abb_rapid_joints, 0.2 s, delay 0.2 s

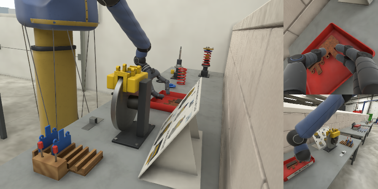R joints 77 -2 -126 90 -56 -62 -48, 753 164 81, 74 2 -67, -41 -78 -47, 26, tips 0 -24 177, 15 22 178, -15 26 178. Torso joints 887. Base. Camera 1347 -891 463, -56 77 -31, 80 60 6
MoveAbsJ [76.7,-2.3,-126.2,90.2,-55.8,-61.7,-48.4], vmax, fine, tool0;
g_MoveTo 25.5;
Set_thumb [0.0,-23.9,176.7];
Set_index [15.2,22.2,178.1];
Set_middle [-15.2,26.2,178.1];
Set_torso [886.8];
Set_base [0.0,0.0,0.0];

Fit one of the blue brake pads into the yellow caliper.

MoveAbsJ [77.0,3.6,-121.8,100.4,-68.7,-64.8,-40.1], vmax, fine, tool0;
g_MoveTo 24.1;
Set_thumb [0.0,-23.1,176.7];
Set_index [15.2,22.3,178.0];
Set_middle [-15.2,22.9,177.7];
